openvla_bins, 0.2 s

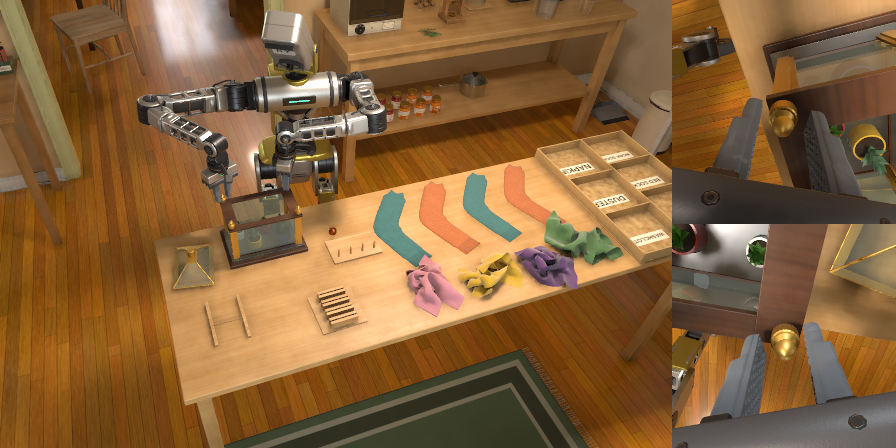R -379 -94 1889, -3 72 69, -72 46 -51, 30. L -168 -142 1948, -3 71 70, -13 69 -71, 33. Base. Camera 1449, 3 -72 -69

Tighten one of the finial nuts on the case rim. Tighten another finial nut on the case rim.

127 132 132 128 125 125 68 128 132 133 128 125 125 76 128 128 128
